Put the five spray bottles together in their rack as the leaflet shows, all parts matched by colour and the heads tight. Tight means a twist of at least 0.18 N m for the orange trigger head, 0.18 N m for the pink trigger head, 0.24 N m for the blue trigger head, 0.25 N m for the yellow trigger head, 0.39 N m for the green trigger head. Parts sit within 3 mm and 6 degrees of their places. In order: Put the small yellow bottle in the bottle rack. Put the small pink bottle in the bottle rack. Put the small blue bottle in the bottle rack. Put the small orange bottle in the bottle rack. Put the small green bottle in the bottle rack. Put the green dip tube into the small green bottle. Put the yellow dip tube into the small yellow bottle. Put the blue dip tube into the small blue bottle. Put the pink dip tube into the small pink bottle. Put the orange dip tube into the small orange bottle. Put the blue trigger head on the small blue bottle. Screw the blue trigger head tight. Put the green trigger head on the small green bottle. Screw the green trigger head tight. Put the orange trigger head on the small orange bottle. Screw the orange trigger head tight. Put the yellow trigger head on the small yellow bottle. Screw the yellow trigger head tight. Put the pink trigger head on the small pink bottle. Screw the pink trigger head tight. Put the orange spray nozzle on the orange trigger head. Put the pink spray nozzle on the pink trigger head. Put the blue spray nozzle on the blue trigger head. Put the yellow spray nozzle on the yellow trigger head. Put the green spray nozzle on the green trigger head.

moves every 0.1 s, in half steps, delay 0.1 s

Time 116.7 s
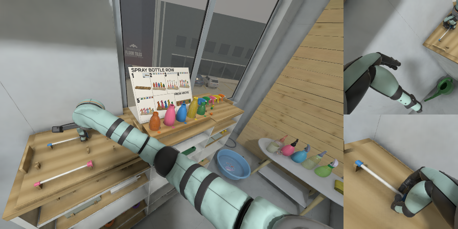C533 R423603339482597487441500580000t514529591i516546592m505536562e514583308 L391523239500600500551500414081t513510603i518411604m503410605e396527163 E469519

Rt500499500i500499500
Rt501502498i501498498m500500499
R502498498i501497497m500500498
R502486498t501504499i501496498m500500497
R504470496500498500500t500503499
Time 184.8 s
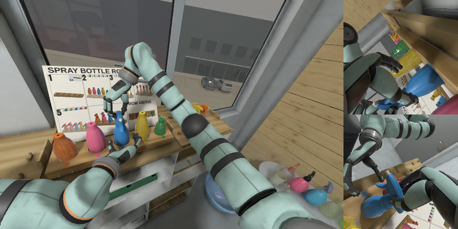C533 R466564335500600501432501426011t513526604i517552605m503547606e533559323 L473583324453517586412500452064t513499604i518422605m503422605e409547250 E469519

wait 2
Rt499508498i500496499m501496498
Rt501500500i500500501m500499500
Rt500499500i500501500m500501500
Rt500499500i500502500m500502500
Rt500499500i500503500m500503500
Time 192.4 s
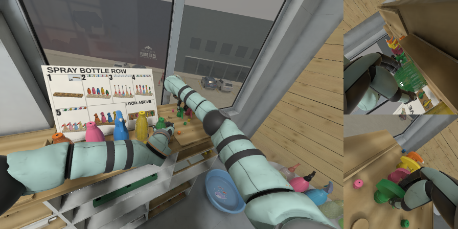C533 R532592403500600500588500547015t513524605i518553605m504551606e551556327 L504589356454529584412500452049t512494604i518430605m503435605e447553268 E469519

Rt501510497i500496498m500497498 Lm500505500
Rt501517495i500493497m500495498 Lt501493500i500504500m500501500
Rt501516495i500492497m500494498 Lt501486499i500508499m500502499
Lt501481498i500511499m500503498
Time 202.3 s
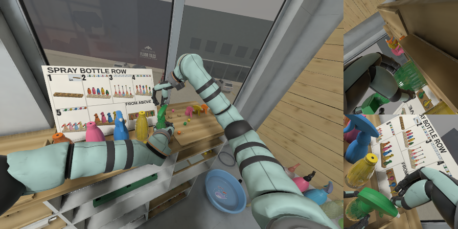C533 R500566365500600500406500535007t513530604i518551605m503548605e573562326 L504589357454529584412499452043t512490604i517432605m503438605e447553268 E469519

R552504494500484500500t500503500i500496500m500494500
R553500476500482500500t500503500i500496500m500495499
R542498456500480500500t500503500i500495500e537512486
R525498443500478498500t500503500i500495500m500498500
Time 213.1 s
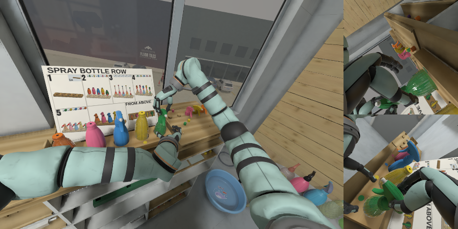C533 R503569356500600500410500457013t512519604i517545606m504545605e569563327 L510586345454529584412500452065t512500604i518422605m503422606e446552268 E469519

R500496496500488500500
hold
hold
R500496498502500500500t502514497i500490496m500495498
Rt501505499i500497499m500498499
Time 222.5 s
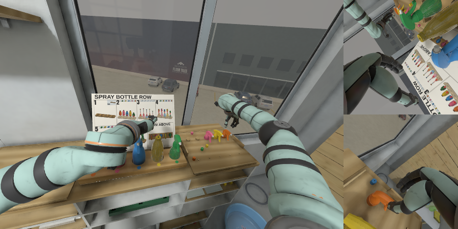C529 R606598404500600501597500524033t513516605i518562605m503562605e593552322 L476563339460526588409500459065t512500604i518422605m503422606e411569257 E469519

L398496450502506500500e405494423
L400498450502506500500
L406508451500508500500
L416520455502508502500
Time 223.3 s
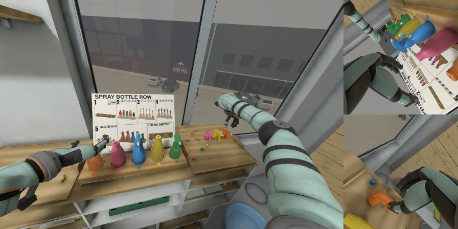C529 R606598405500600501597500524033t513516605i518562605m503562605e592552323 L444579322471524593405500470065t512500604i518423605m503422606e386577222 E469519

L478600487502508500500
L480594487502506502500
L484572489500504502500
L490546492500504500500
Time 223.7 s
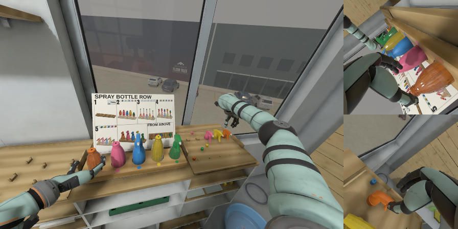C529 R606598404500600501597500524033t513516605i518562605m503562605e593552323 L440600320475523594403500474065t512500604i518423605m503422606e387588213 E469519

L496522494
hold
hold
hold
R498506496 L494498512
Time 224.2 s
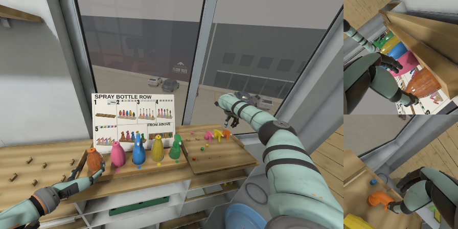C529 R606598405500600501597500524033t513516605i518562605m503562605e592552323 L440603319476523594403500475065t512500604i518422605m503422606e387590212 E469519

R500520496500498498500 L491502528
R500534496 L491506540
R500538496t500502500i500498500m500498500 L492508544t500497500i500502500m500502500
R500530498t500504500i500499500m500499500 L491506536500498500500t501496500m500501499
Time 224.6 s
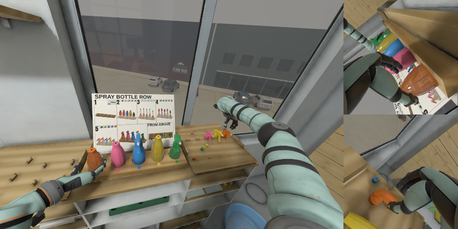C529 R606605404501600500597499525033t513516605i518562605m503562605e593555323 L438605327476523594403500475064t512499604i518423605m503422606e389589218 E469519

R500518496498500500500t501509498i500496499m500497499 L493502524t500498500m500502500
R500506494t500502500i499500500m500499500 L494498510t500494500i500504500m500502500
Rt500498500i500500501 Lt500501500i500501500m500501500
Lt500501500i500499500
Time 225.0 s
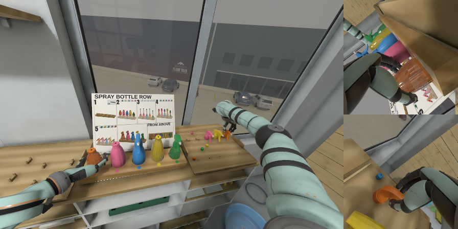C529 R607609404501600499597500525026t513521604i518560605m503559605e592557323 L437605332475523594403500475057t513495605i518426605m503425605e390588221 E469519

Rt500501500i500498500m500497500 Lt500498500i500502500m500503500
Rt500504500i500494500m500495500 Lt500495500i500504500m500505500
R498496498i500494500m500495500
Rt500504500i500495500m500495500 Lt500496500i500505500m500505500
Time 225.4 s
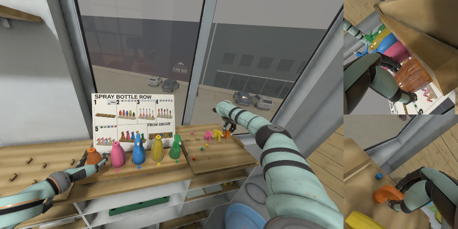C529 R607609404501600499597500525024t513521604i518558605m503557605e592557323 L437606332475523594403500475054t513494605i518427605m503427605e390588221 E469519

Rt500503500i500494500m500495500 Lt500496500i500505500m500505500
Rt500503500i500494500m500495500 Lt500501500i500499500m500505500
Rt500503500i500494500m500495500 Lt500501500i500499500m500505500
Rt500504500i500494500m500495500 Lm500505500
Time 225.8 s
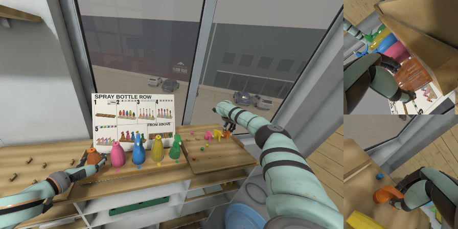C529 R607609404501600499597500525012t513525604i518550606m503550605e592557323 L437605332475523594403500475048t512492605i518429606m503434605e390588221 E469519

Rt500499500i500496500m500494500 Lm500505500
Rt500504499i500496498m500499499 Lm500501500
Rt501511497i499493497m501498498 Lt501493500i500504500m500501499
Rt501518494i499491495m501497497 Lt501486499i500508500m500503499
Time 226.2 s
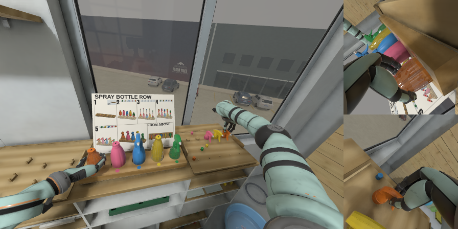C529 R607609404501600499597500525010t513524605i518547606m503547605e592557324 L437605332475523594403500475047t512493605i518429605m503437606e390588221 E469519

Ri499490496 Lt501482498i500511499m501505498
Rt501517494i499489496m500495498 Lt501484498m501506499
Rt501516495 Lt502483497i499512498m500508498
Lt502483498
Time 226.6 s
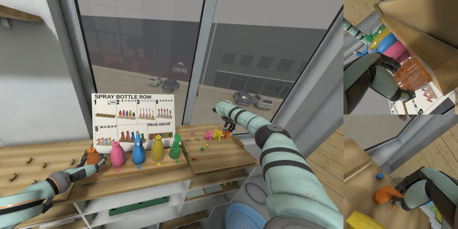C529 R607609404501600499597500525008t513527604i517548605m504548605e592557323 L437605332475523594403500475043t512490604i518431606m504437605e390588221 E469519

hold
Li500510499
hold
R500490496
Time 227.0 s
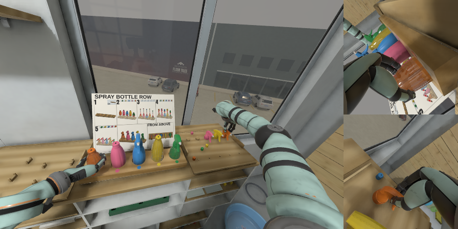C529 R607609404501600499597500525008t513527604i517548606m503548605e592557323 L437605332475523594403500475042t512490605i518432605m503438605e389588221 E469519

R500482496
R498466494e496482500
R498448492
R498432488502498500500
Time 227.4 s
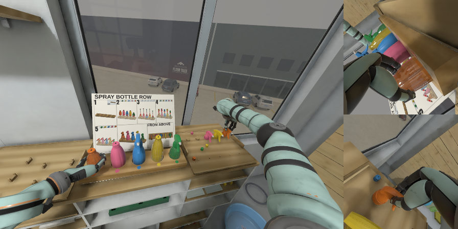C529 R606604404501600500597499525008t513527604i517548606m503548605e592555323 L436606332475523594403500475042t512490605i518432605m503438605e389588221 E469519

R493418484500494500500
R481410481500486500500
R467408479500476500500
R453408478500468500500
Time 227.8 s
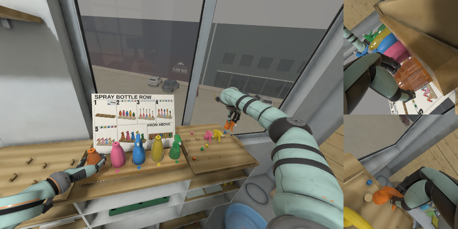C529 R604586401501600500594499533008t513527604i517548606m503548605e596547320 L436606332475523594403500475042t512490605i518432605m503438605e389588221 E469519

R443408476500460500500
R437412474498458502500
R433418474498458502500
R427434473500456500500 L500498498
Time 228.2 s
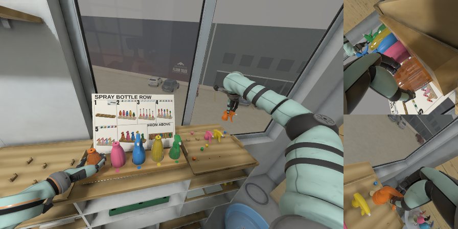C529 R591567396501600500580499560008t513527604i517548606m503548605e602540314 L436606332475523594403500475042t512490605i518432605m503438605e390588221 E469519

R417456471500456500500
R407474467498456502500
R399488464498456502500
R395496464498456502500
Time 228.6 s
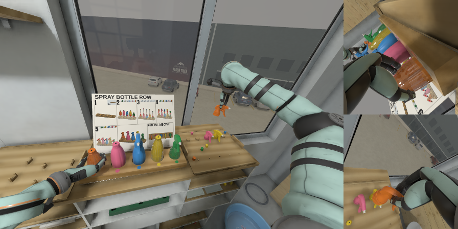C529 R570559388501600501553499585008t513527604i517548606m503548605e604537311 L437606332475523594403500475042t512490605i518432605m503438605e390588221 E469519

R395498464498456502500
R395498464500456502500
R395498462500456500500
R393498462498456502500e475498521
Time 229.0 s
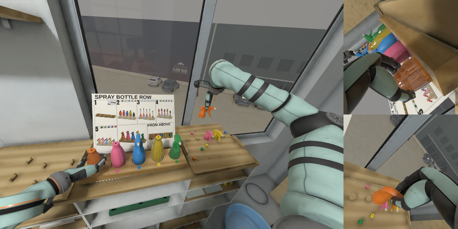C529 R547559379501600501522498598008t513527604i517548606m503548605e601537314 L437606332475523594403500475042t512490605i518432605m503438605e390588221 E469519

R395498464498456502500
R395496464498456502500
R393498462498454502500
R395498462500454502500
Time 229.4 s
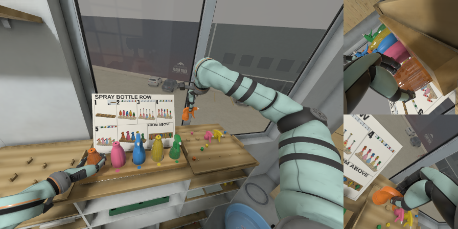C529 R525559371501600500488500599008t513527604i517548606m503548605e594537319 L437606332475523594403500475042t512490605i518432605m503438605e390588221 E469519

R395498462500452502500
R395498464498452500500
R395498464498452502500 Lm501506499
R395498462500450502500
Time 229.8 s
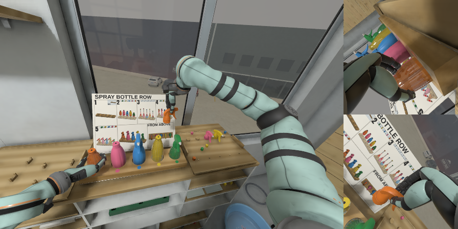C529 R505559363501600500458500591008t513527604i517548606m503548605e585539324 L437606332475523594403500474042t512490605i518432605m503438605e390588221 E469519

R395498462500450502500
R395498464500452502500
R397498464500452502500
R397498462500450502500
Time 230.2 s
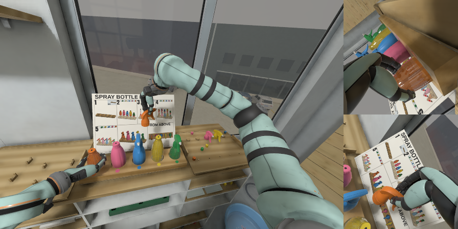C529 R482559354501600501427500569008t513527604i517548606m503548605e570542330 L437606332475523594403500475042t512490605i518432605m503438605e390588221 E469519

R397498462500450502500
R399506464498452502500
R401516466498452502500
R403528465500452502500
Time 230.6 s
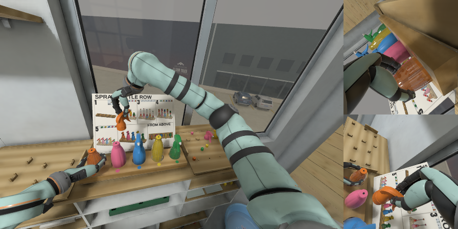C529 R457561345500600500405501533008t513527604i517548606m503548605e546547331 L437606332475523594403500475042t512490605i518432605m503438605e390588221 E469519

R407542465500450502500
R419550469500454502500
R433552474500462502500
R451544482500474502500
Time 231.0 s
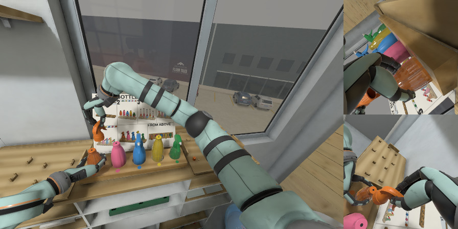C529 R439571338501600500400501499008t513527604i517548606m503548605e529554328 L437606332475523594403500475042t512490605i518432605m503438605e390588221 E469519

R474530489500486502500
R490516494500494502500
R498506496
R502500498
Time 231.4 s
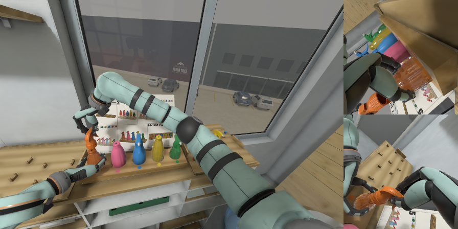C529 R435576336500600500400500492008t513527604i517548606m503548605e526557327 L437606332475523594403500475042t512490605i518432605m503438605e390588221 E469519

Lt503483498i499511499
hold
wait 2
R504498500
R506498502
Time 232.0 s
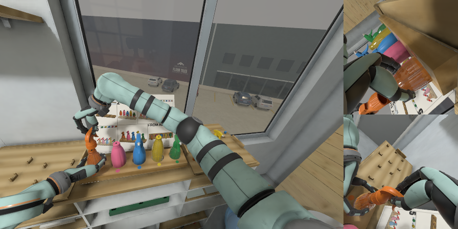C529 R436576336500600500400500492008t513527604i517548606m503548605e526558327 L437606332475523594403500475042t512490605i517432605m503438605e390588221 E469519

hold
hold
hold
R500502496502500500500
R500506492
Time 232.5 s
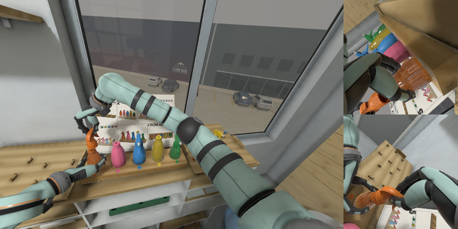C529 R436576337500600500400500492008t513527604i517548606m503548605e526558327 L437606332475523594403500475042t512490605i517432605m503438605e390588221 E469519

R498512490502500502500
R498518492502500502500
R500520492
R500518496
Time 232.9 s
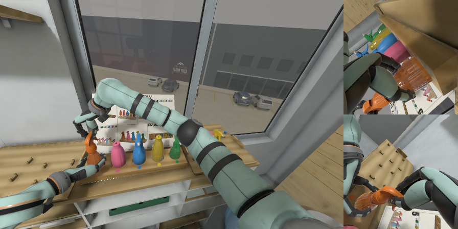C529 R435581335499600502400499492008t513527604i517548606m503548605e527561327 L437606332475523594403500475042t512490605i517432605m503438605e390588221 E469519

R500512498
R502506498500504500500
R506504498502526500500
R508504500502548498500
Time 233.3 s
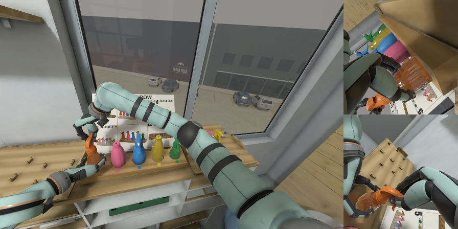C529 R435583335499600502400499501008t512527604i517547606m503548605e528561328 L437606332475523594403500475042t512490605i517432605m503438605e390588221 E469519

R508502500500558500500
R508502500500562500500
R508502500500562500500
R506502500500556500500
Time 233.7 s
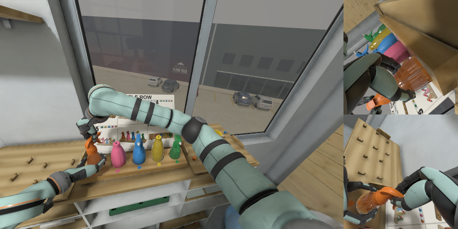C529 R436583335500600502408499539008t512527604i517547606m503548605e530558329 L437606332475523594403500475042t512490605i517432605m503438605e390588221 E469519

R504502500500536500500
hold
hold
hold
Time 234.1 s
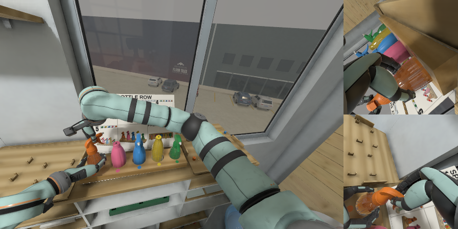C529 R437583335500600502418499558008t512527604i517547606m503548605e529554328 L437606332475523594403500475042t512490605i517432605m503438605e390588222 E469519

R502498500
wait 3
R502496498
hold
R502498500
hold
Rt502512496i500492497m500496498 Lt504478496i500513498m500507498
Rt501503499i500498499m500499499 Lt504475495i500515498m500509498
Rt500499500i500501500m500501500 Lt504474495
Rt500499500i500502500m500501500 Li500516498
Rt500499500i500502500m500502500 Li500516497
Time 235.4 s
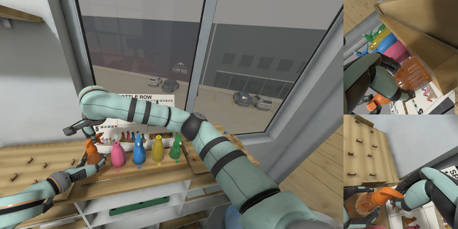C529 R437582335500600502418499558012t512525604i517549606m503550605e529554328 L437606332475523594403500475042t512489605i517432606m503438606e390588221 E469519

Rt500498500i500502500m500503500
Rt500494500i500508500m500507500
Rt501489500i500513500m500511500
Rt501492500
Rt501497500
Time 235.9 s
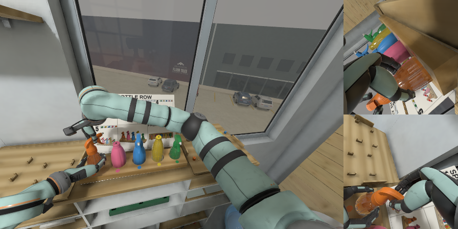C529 R437582335500600502418499558029t512517605i517559606m503558605e529554328 L437606332475523594403500475041t512489605i518432605m503439605e390588221 E469519

Ri501502500
Rt500501500
R502494498
R502484498
R502472500t500504500i500495500m500496500
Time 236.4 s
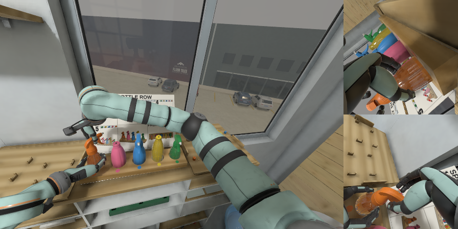C529 R437582335500600502418499558033t513516604i518562606m503562605e529554328 L437606332475523594403500475041t512489605i518432605m503439605e390588221 E469519

R498468506t500505500i500494500m500495500
R493472514498500500500t500505500i500494500m500495500
R489484522t500504500i500494500m500495500
R487494524t500504500i500494500m500495500
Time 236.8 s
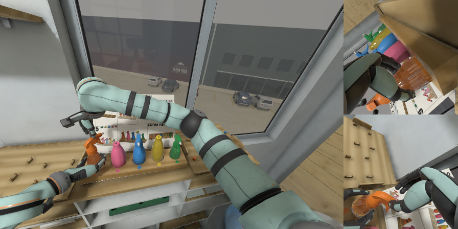C529 R435576337501600501418500558023t513521604i518556606m503557605e526551327 L437606332475523594403500475041t512489605i518432605m503439605e390588221 E469519

R491508518t500504500i500494500m500495500
R498518510500500502500t500504500i500493500m500494500
R504524504t500504500i500493500m500494500
R514526500500496500500t500505500i500493500m500494500
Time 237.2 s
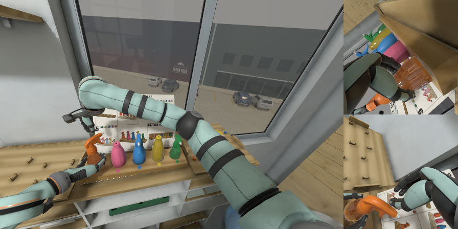C529 R433579341500600501418500558011t513525605i518549606m503550606e526554326 L437606332475523594403500475041t512489605i518432605m503439605e390588221 E469519

R534516495500490500500t500505500i500494499m500494500
R549506484500484500500t500504500m500494499
R549500468500482500500t499504500
R538498453498480500500t500504500m500498500
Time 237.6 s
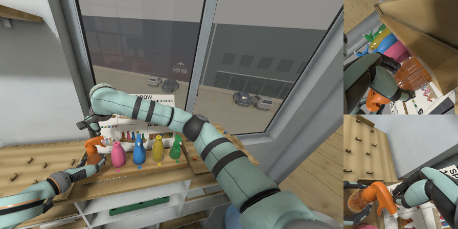C529 R441583339500600501414499550000t513532604i518542605m503543605e535557330 L437606332475523594403500475041t512489605i518432605m503439605e390588221 E469519

R516498441498480498500t500504500
R494498440500480498500t501503499i499497499m500499500
R470498447500480500500t501512495i499490496m501496497
R453498462498480500500t503520490i498485493m501493496
